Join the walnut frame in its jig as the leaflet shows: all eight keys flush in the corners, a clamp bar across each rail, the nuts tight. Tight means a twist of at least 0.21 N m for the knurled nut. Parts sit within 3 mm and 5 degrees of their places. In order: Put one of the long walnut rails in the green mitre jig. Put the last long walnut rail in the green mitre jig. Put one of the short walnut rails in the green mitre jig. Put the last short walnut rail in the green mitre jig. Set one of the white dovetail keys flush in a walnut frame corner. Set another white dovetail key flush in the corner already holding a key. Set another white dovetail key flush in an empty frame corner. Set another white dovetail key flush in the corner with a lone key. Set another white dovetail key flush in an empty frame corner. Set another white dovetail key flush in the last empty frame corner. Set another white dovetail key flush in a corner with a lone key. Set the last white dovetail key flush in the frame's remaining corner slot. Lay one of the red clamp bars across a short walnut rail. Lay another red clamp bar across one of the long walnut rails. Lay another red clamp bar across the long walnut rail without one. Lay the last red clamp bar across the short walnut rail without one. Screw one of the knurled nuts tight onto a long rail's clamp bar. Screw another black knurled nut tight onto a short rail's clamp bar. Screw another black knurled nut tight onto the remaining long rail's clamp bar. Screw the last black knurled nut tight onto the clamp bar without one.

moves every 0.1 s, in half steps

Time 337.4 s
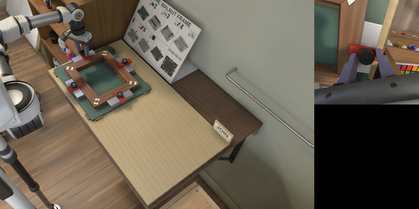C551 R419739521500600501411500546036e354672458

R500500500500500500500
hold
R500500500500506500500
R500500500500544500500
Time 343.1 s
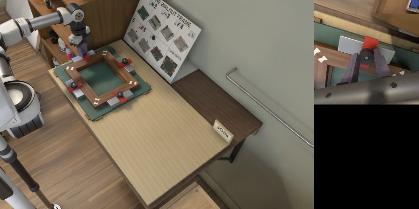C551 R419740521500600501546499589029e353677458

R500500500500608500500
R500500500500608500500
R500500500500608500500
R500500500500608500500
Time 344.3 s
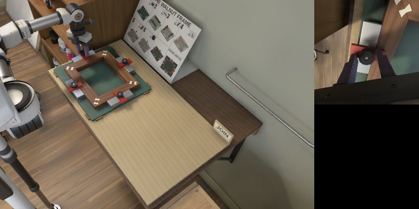C551 R419740521500600502589500454037e352680458

R500500500500492500500
R500500500500456500500
R500500500500418500500e500502500
R500500500500396500500
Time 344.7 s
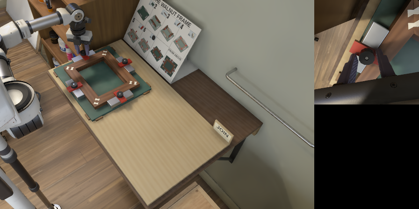C551 R419740521500600502600500492037e352680458

R500500500498392499500
R500498500500392500500
R500500500500392500500
R500500500500390500500
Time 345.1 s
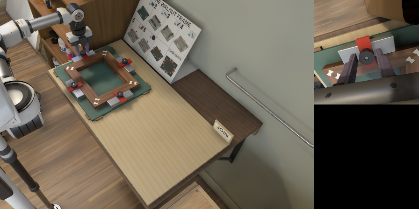C551 R419740521500600501576499565037e353679458

R500500500500390500500
R500500500500392500500
R500500500500392500500
R500500500500392500500
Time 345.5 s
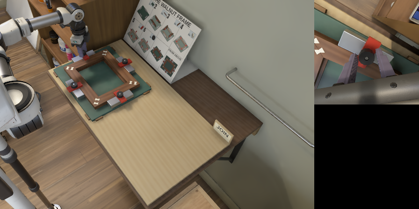C551 R419740521500600501508499600037e353676458

R500500500500392500500
R500500500500392500500
R500500500500392500500e500498500
R500500500500392500500
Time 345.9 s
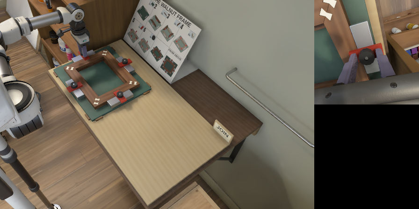C551 R419740521500600500435500576037e353675458

R500500500502398501463
R500498500502434501500
hold
R500500500500496500500
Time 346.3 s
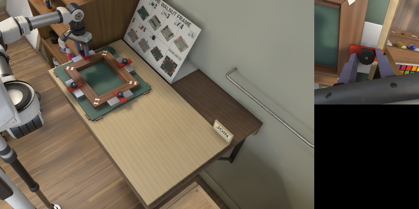C551 R419739521500600501411500546030e353674458

hold
hold
R500502500500508500500
R500502500500544500500
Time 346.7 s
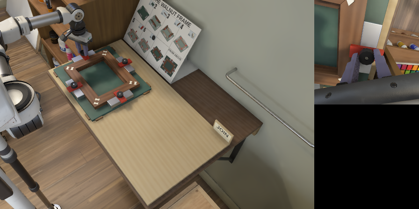C551 R419739521500600501414499550029e353674458

R500502500500584500500
R500502500500604500500
R500502500500608500500
R500502500500608500500
